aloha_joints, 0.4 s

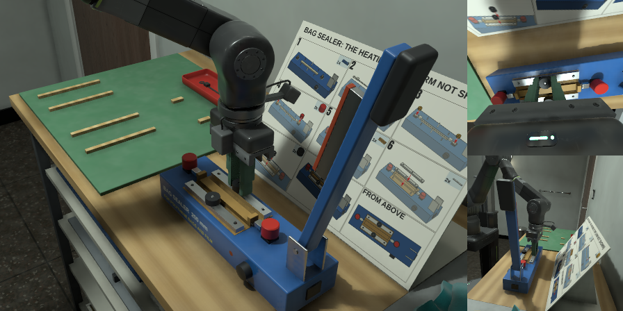R joints -76 51 68 0 61 164, 268 560 81, 0 0 -100, 100 2 0, 23. Torso joints 472. Base. Camera 816 198 571, -70 45 -55, 53 85 1
[-1.322, 0.883, 1.194, 0.002, 1.060, 2.871, 0.21, 0.472, 0.000, 0.000, 0.000]

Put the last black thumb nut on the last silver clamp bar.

[-1.322, 0.884, 1.194, 0.002, 1.060, 2.870, 0.35, 0.472, 0.000, 0.000, 0.000]
